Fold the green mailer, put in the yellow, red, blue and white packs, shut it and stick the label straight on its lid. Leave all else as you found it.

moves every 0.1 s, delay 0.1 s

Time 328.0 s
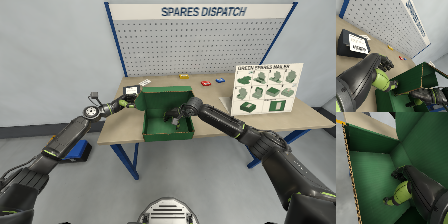C545 R506629355500600501427500568073t513505625i521594626m504593625r487595622l475593607e588591297 L463597367598517503503500400041t513480624i521423625m504423625r488423622l473421609e390598271 E500545

L524486500t502497500i500504500m500505500r500505500l500505500
L519492499t501495500
L514497499i500504500r500505500l500505500
L511498501t501496500i500504500m500504500r500505500l500505500
L509499502t501500500i500504500m500504500r500505500l499505500
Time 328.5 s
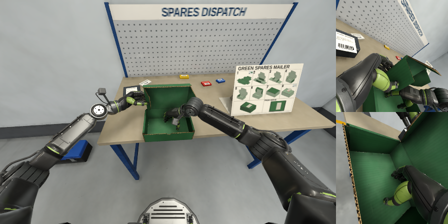C545 R506629355500600500427500568073t514505625i521594626m504593625r487595622l475593607e587591298 L472593366599517503503500400037t514479624i521427625m504428625r488428622l473425609e391596274 E500545

L507499503t501502500i500504500m500505500r500505500l499505500
L506499503i500504500m500499500r499500500l500505500
L506499502i500504500r500499500l500505500
L504499502i500504500r500498500l500505500
L503499502i500504500l500505500
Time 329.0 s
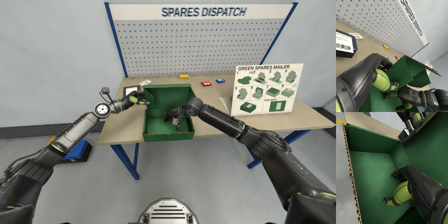C545 R506629355500600500427500568073t514505625i521594626m504593625r487595622l475593607e587591298 L475593368599517503503500400034t514480624i521433625m504429625r487431622l472434609e393596277 E500545

L502499502t501492499i500502499m500502499r500501500l500499500
L502499502t502491499l500498500
L502498502t501491499m500503500l500498500
L501499502t501494499i500503499r500501500
L501499502i500504499m500502500l500501500
